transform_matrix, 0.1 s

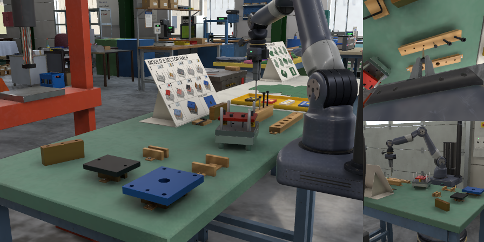R 431 -365 1039, 0 0 -100, 1 -100 0, 10. Base. Camera -176 1190 1252, 52 -82 -23, -85 -53 -1
matrix: 1.000 0.007 -0.002 0.431 0.007 -1.000 0.000 -0.365 -0.002 0.000 -1.000 1.039; gripper: 0.010
base: 0.000 0.000 0.000

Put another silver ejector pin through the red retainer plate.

matrix: 1.000 0.007 -0.001 0.429 0.007 -1.000 0.000 -0.355 -0.001 0.000 -1.000 1.050; gripper: 0.000
